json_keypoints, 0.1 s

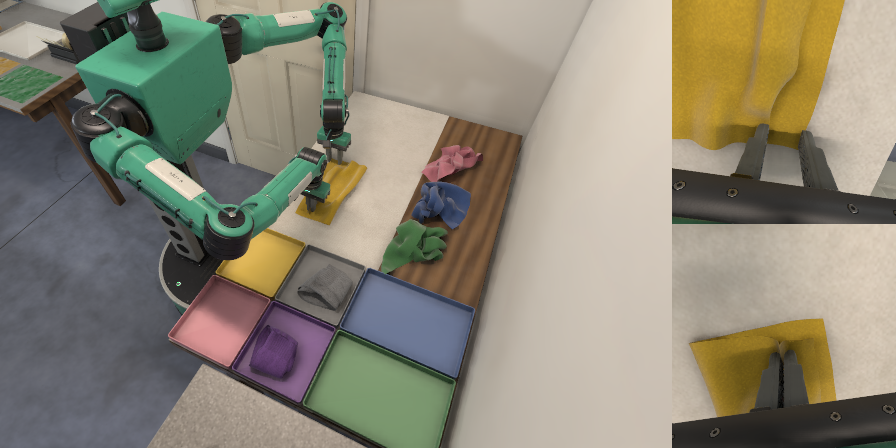R 464 40 15, -5 0 -100, -100 0 5, 2. L 437 281 14, 2 -1 -100, -100 0 -2, 31. Base. Camera 894 -696 1013, -26 56 -79, 91 42 0
{"right": {"points": [470.5, 39.8, 134.6, 475.3, 40.1, 14.2, 452.9, 40.0, 15.3]}, "left": {"points": [433.7, 281.7, 133.9, 411.1, 281.1, 13.3, 462.2, 281.0, 14.5]}, "base": [0.0, 0.0, 0.000]}

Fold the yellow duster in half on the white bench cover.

{"right": {"points": [469.9, 39.4, 134.5, 476.7, 40.5, 13.9, 449.4, 40.7, 15.5]}, "left": {"points": [434.0, 281.8, 133.0, 411.4, 281.2, 12.4, 462.6, 281.1, 13.7]}, "base": [0.0, -0.2, 0.000]}
